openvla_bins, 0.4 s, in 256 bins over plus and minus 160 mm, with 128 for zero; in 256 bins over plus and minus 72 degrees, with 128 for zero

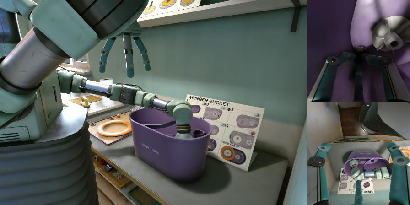R -79 -99 501, 1 96 30, -25 -28 93, 142, tips 0 -82 147, 71 41 147, -71 41 147. L 139 274 725, 7 100 1, -11 -1 99, 17, tips 0 16 145, 15 -8 145, -14 -8 145. Base. Camera 1332, -1 -96 -29

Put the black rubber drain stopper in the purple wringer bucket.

128 128 128 128 128 128 255 128 128 128 128 128 128 128 128 128 128 128 128 128 128 128 41 128 137 131 137 121 132 119 123 132 128 128 128
